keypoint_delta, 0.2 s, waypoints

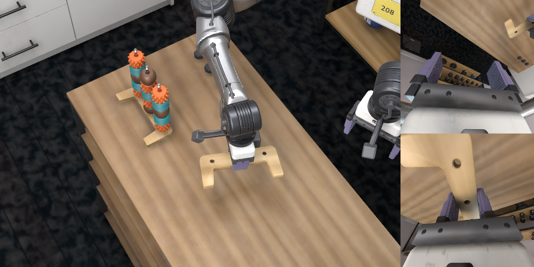R 95 1377 800, 0 100 0, -17 0 99, 40. L 361 1131 707, 0 100 0, -81 0 58, 94. Camera 1516, 0 85 53, 100 0 0

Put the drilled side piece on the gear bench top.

R531529470505500514494500487 L500500500500501500500501500
